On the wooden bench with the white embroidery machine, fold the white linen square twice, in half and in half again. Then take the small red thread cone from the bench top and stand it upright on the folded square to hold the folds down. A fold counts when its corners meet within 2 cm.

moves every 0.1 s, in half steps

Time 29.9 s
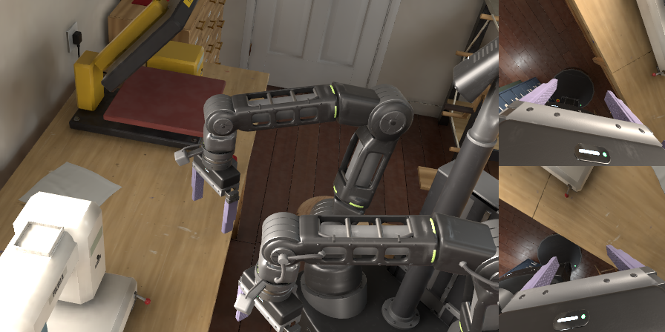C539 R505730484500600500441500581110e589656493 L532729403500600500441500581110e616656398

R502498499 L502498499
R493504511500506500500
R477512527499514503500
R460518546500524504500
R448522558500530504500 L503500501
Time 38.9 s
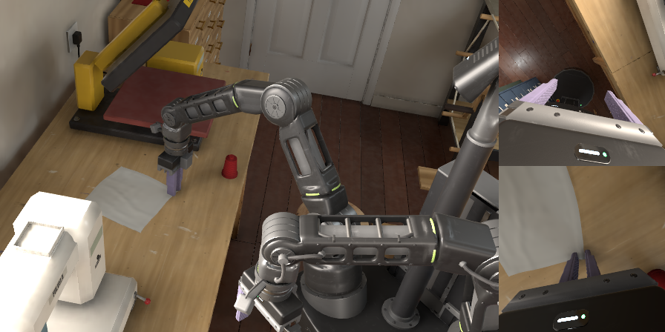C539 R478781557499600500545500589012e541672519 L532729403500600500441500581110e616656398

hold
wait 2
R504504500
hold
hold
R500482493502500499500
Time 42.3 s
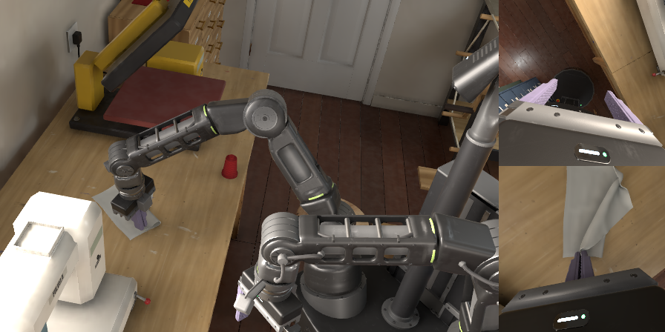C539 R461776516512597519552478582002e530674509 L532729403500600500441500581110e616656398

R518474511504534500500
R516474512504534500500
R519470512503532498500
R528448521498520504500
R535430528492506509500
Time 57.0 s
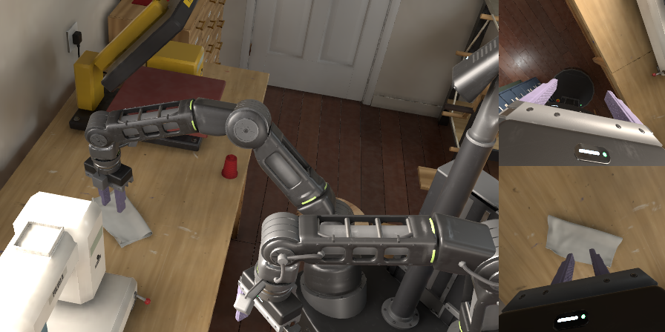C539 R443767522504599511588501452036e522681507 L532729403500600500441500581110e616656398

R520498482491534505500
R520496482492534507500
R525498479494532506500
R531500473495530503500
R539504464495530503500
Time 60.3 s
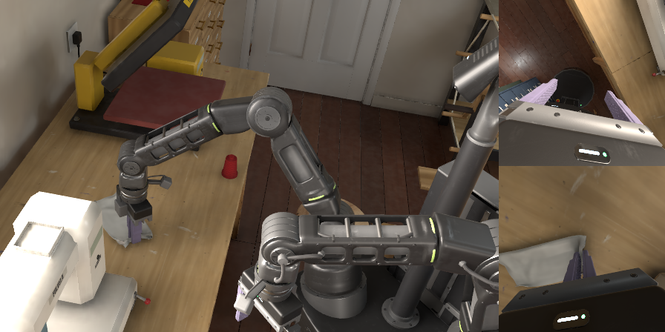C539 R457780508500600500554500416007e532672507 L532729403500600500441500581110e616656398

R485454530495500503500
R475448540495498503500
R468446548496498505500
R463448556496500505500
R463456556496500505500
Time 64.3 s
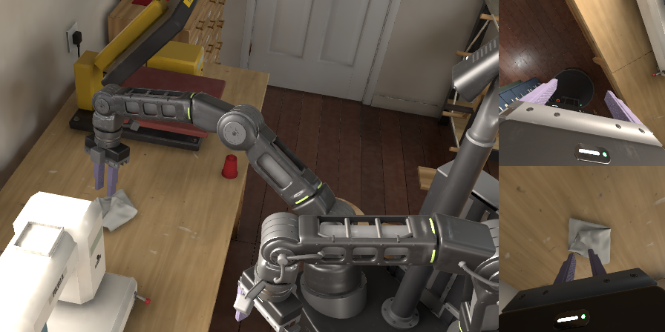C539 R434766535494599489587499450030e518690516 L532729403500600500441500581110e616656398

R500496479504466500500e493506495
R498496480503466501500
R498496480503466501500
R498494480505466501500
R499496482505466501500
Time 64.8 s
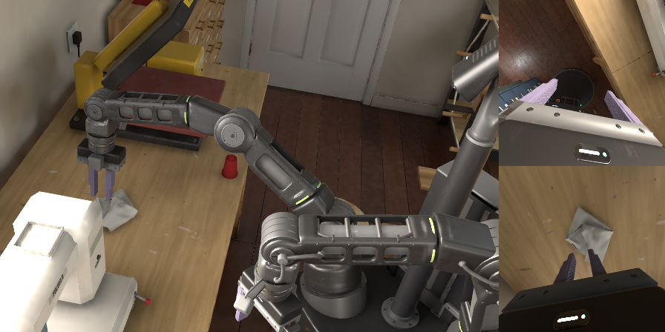C539 R433766530497600491598501481030e517691514 L532729403500600500441500581110e616656398

R500498484504466500500
R501500486504468500500
R501502486503470501500
R503502485503470501500
R502502483504470500500
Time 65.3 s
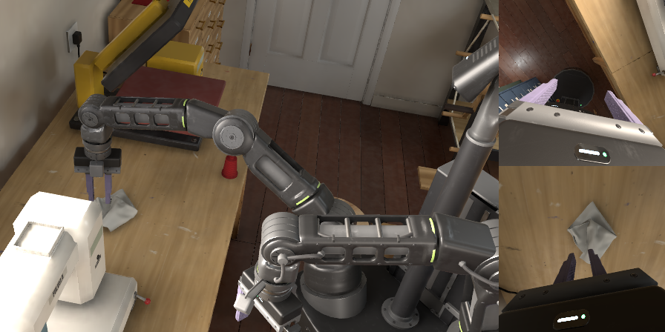C539 R432767526499600494599501512030e516691513 L532729403500600500441500581110e616656398

R501502486505472501500
R502504487503472501500
R505504488503470501500
R503506489504470500500
R503504489504472500500
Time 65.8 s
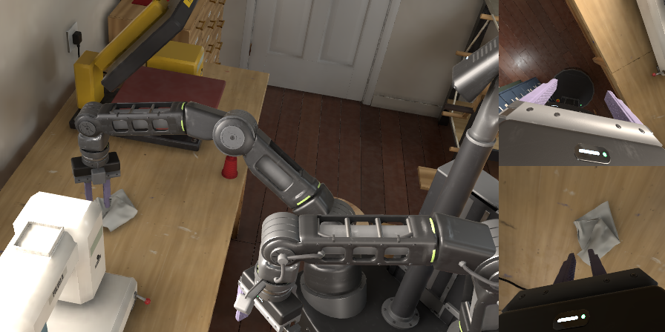C539 R432768522500600498592500539030e515690511 L532729403500600500441500581110e616656398

R504504486503474501500
R503504489503476501500
R502502492503480501500
hold
hold
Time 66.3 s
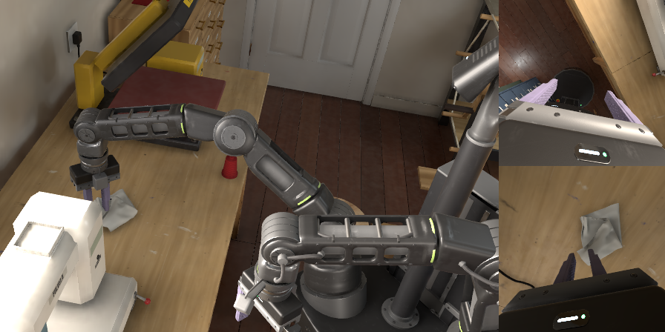C539 R432770520500600500584500554030e516690510 L532729403500600500441500581110e616656398

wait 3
R504498500
hold
R503496501
hold
hold
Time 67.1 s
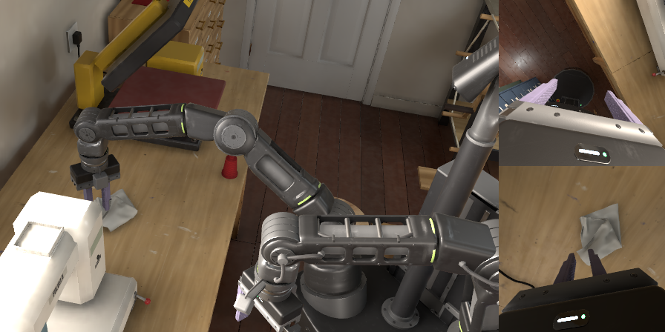C539 R432770520500600500584500554030e516689510 L532729403500600500441500581110e616656398

R503500498500506500500
R502500499500516500500
R501502497501522502500
R501502497501524502500
R501502497500526500500
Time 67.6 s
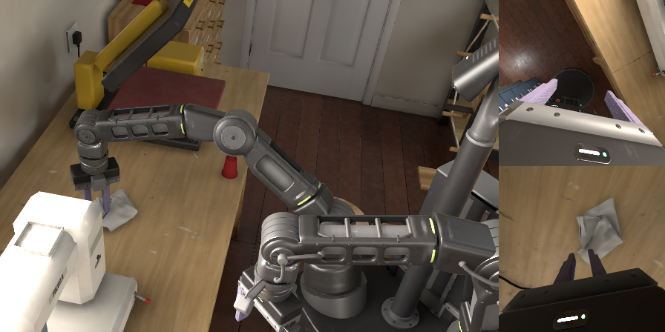C539 R432770520500600501591500540030e516689510 L532729403500600500441500581110e616656398

R501502497500528500500
R500502496500530500500
R501502497500530500500
R501502497500528500500
R502502496499528503500
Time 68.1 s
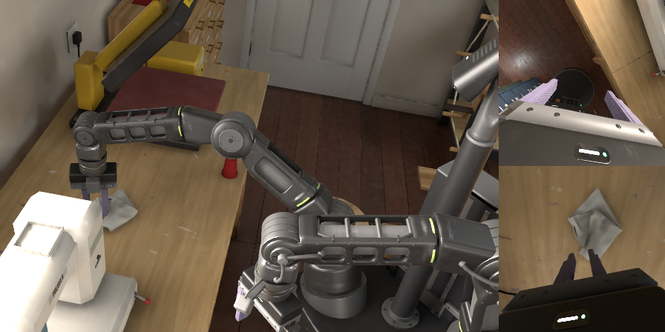C539 R431772519501600500599499514030e514690508 L532729403500600500441500581110e616656398

R502502496501528502500e500502504
R501502497500528500500
R501504497500528500500
R501502497500528500500
R500502496500530500500
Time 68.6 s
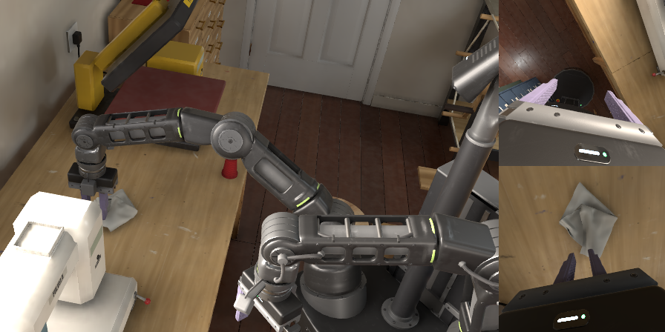C539 R431773518500600500599500486030e514691508 L532729403500600500441500581110e616656398

R501502497500528500500
R501502497500526500500
R501502497501526502500
R502504496501524502500
R502506499500518500500
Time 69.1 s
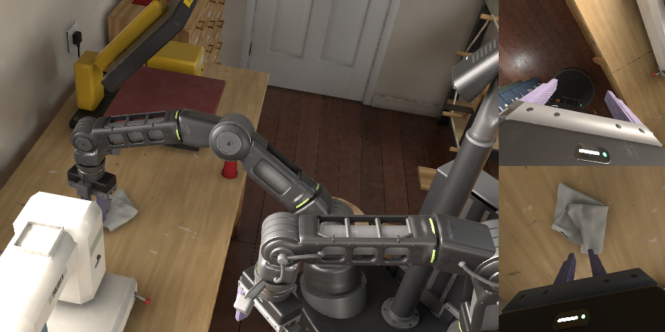C539 R431775518500600500592500461030e514691507 L532729403500600500441500581110e616656398

R502518499500510500500
R502530499
R502530499
R502524499
R504512500
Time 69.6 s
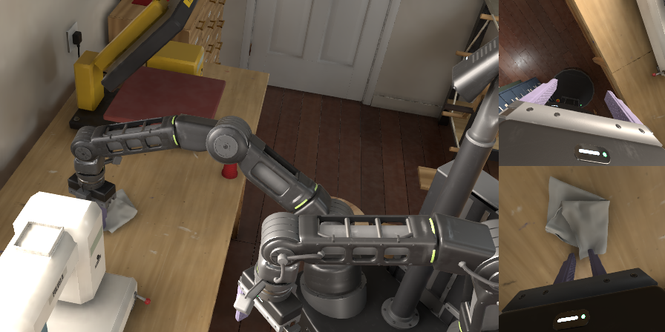C539 R430781518500600500590500457030e512693507 L532729403500600500441500581110e616656398

hold
hold
R503504498498500501470
hold
R504504500500500500500
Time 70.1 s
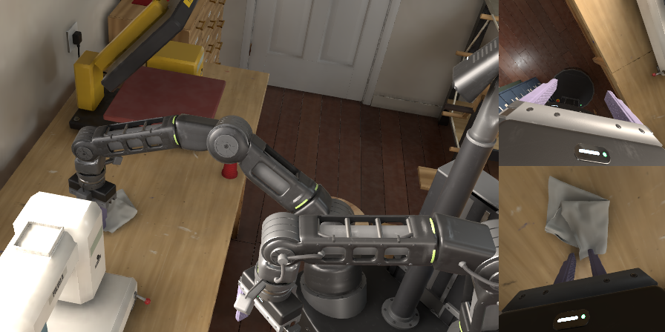C539 R431781517500600500590500457027e512693507 L532729403500600500441500581110e616656398

hold
R500504500
hold
hold
hold
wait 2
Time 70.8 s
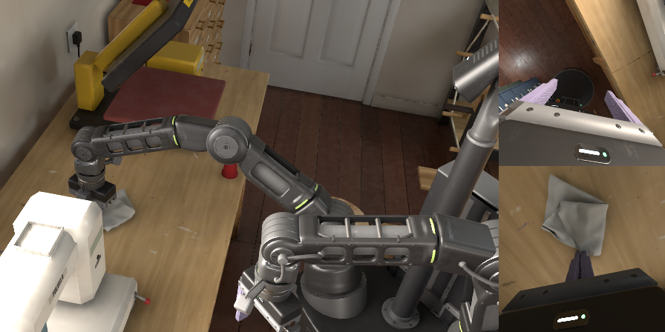C539 R430781517500600500590500457002e512693507 L532729403500600500441500581110e616656398

R505490501499504503500
R508476502500508507500
R510456506499514510500
R509442511498522508500
R507440519495528507500
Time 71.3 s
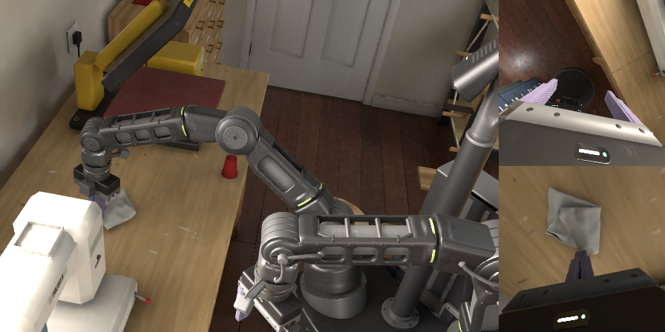C539 R432773519494600500585505447002e517686508 L532729403500600500441500581110e616656398

R504450528494532506500
R497472539494534506500
R490494547494536506500
R488516548493536504500
R488528544493534504500
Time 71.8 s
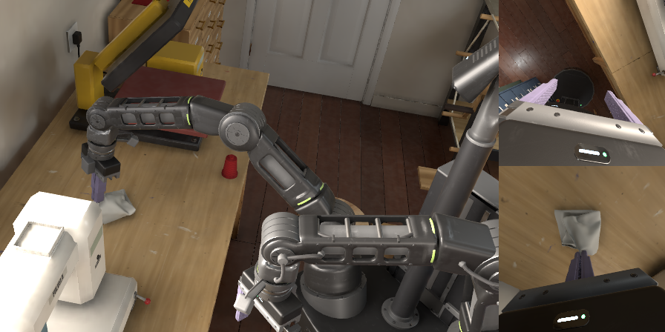C539 R430768528489599497566505425002e518687511 L532729403500600500441500581110e616656398

R490534536495532503500
R493532525496526500500
R498520513497514499500
hold
R504498500501502502500
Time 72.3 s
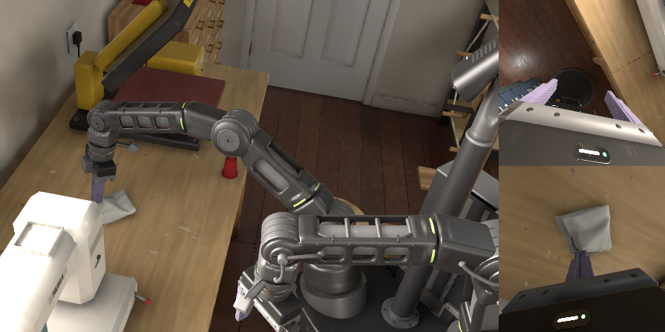C539 R428775536488599495547501412002e515692513 L532729403500600500441500581110e616656398

hold
hold
R502498499500500500528
hold
hold
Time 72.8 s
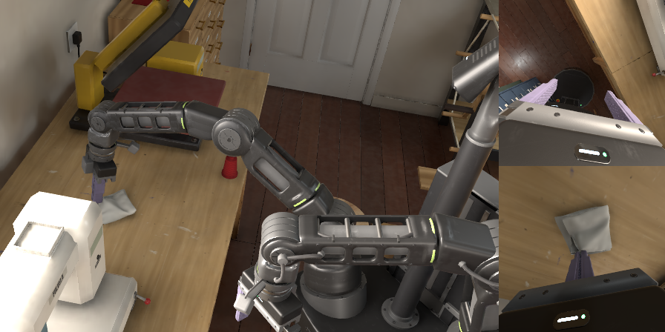C539 R428775536488599495547502412002e516692513 L532729403500600500441500581110e616656398

hold
R503496501
hold
hold
hold
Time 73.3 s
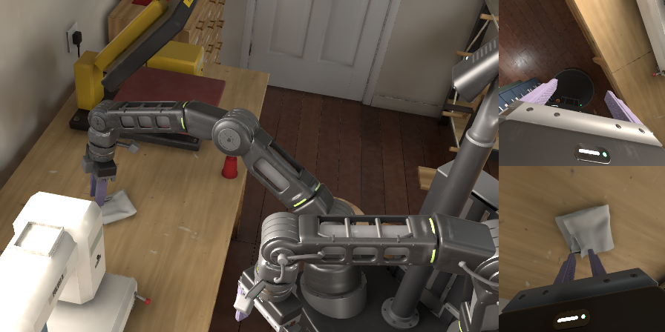C539 R428775536488599495547502412030e516692513 L532729403500600500441500581110e616656398

hold
hold
R496500498502496499500
R490502494504494500500
R490508494504496500500
R495510499503498501500
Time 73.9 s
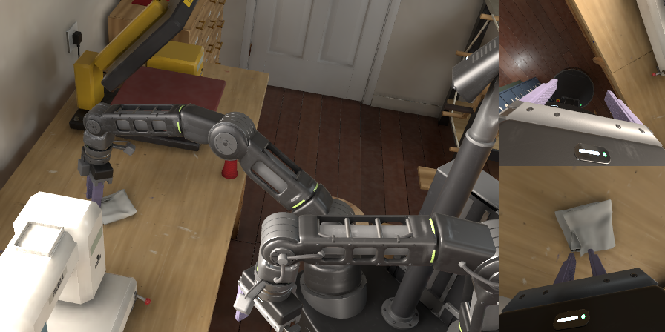C539 R426777535488599497550503413030e514694512 L532729403500600500441500581110e616656398

R498508501502498499500
hold
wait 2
R504498500500500500470
hold
hold
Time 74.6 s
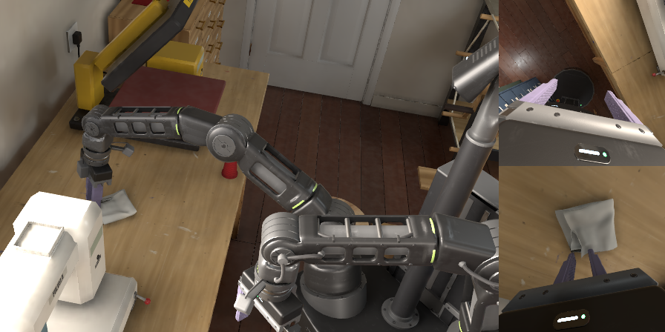C539 R425778535489599498550503414030e513695512 L532729403500600500441500581110e616656398

hold
R502496499
hold
hold
hold
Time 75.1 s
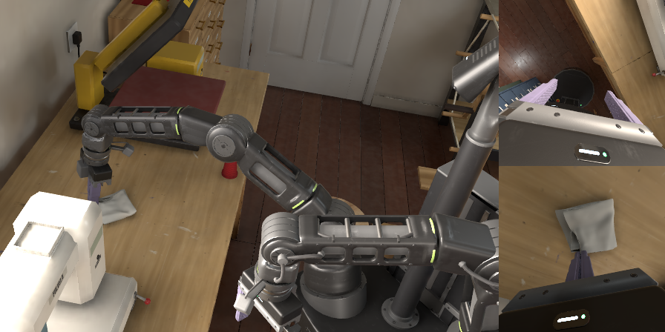C539 R425778535489599498550503414001e513695512 L532729403500600500441500581110e616656398

hold
hold
R503480501500500504500
R504460502501500506500
R506448503501500506500
R506452506502500503500
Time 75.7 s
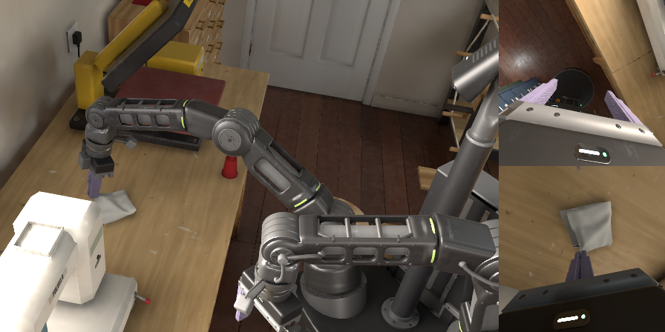C539 R426770536485599499550506414001e516690512 L532729403500600500441500581110e616656398

R503478512
R498508520
R496528521e491526517
R498532517
R502528511500500500500
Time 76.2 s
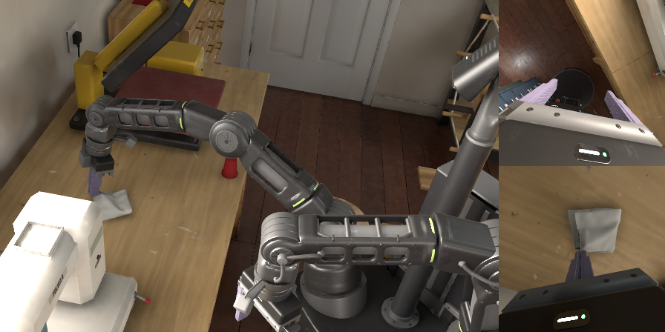C539 R425774541485599499550506414001e515694514 L532729403500600500441500581110e616656398

R502522503499500498500
hold
R503502501
hold
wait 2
R502496499500500500528
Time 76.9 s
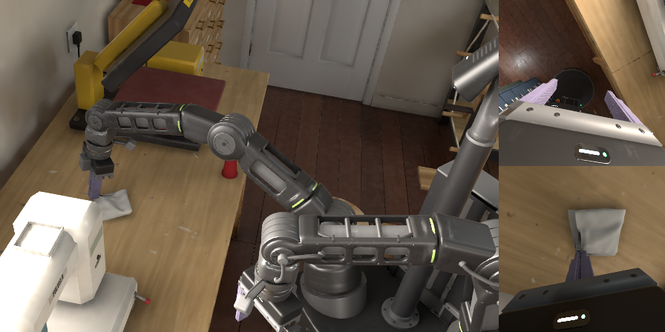C539 R425777541486599498550506414001e514696515 L532729403500600500441500581110e616656398

hold
hold
hold
hold
hold
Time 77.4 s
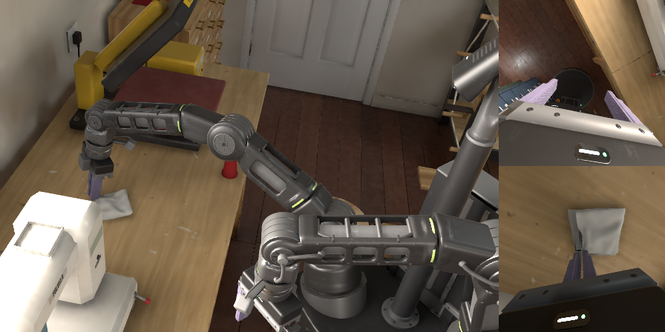C539 R425777541486599498550505414012e513696515 L532729403500600500441500581110e616656398

hold
hold
hold
hold
R508472502501500502534
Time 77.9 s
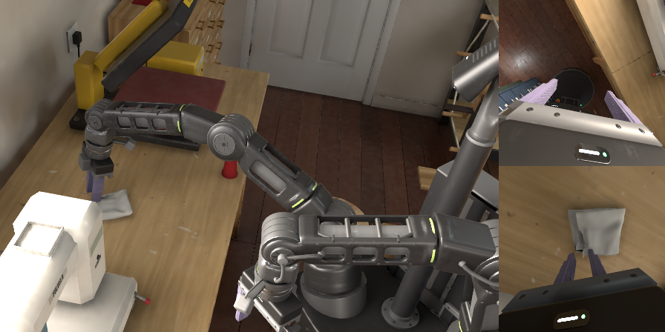C539 R425776541486599498550505414029e513696515 L532729403500600500441500581110e616656398

R515450503503500505500
R529448506505492504500
R543462515506484499500
R560474523509476495500
R573482530509470492500
